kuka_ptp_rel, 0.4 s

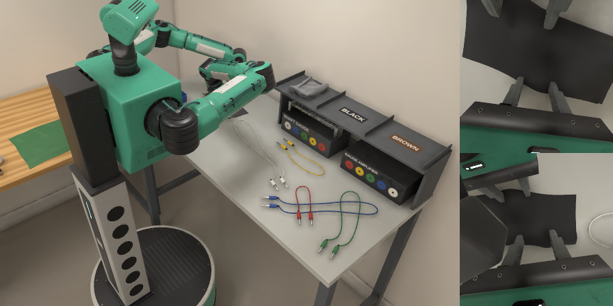R joints 91 -9 -109 79 73 -72 96, 578 182 888, 36 0 -93, -2 -100 0, 48. L joints 87 31 -106 74 96 -76 -138, 678 215 854, -9 0 -100, -1 100 0, 47. Torso joints 641. Base. Camera -406 -1060 1891, 49 59 -64, 77 -64 0

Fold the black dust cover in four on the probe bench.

R: PTP_REL {A1 -0.64, A2 -2.99, A3 0.76, A4 -5.39, A5 0.97, A6 -0.22, A7 -2.66}
L: PTP_REL {A1 0.58, A2 -0.27, A3 -0.91, A4 -0.25, A5 0.99, A6 0.40, A7 -0.26}
L: GRIP(47.2)
SET_torso({t1 -1.0})
